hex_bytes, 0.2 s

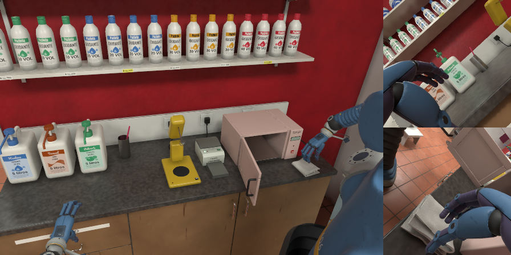R 703 899 1240, -3 100 -2, -93 -3 -37, 50, tips 15 9 144, 23 74 142, 6 74 142, -11 75 137. L -440 895 767, -5 65 76, 4 76 -65, 116, tips 15 27 139, 23 -111 142, 6 -111 142, -10 -112 137. Camera 1821, 1 50 87, 100 -3 0

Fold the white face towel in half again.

8038097E882980188F8258007D17FE7FC82E7FE80182F803800832801800800800800800800000800800800800800800800800800800800800
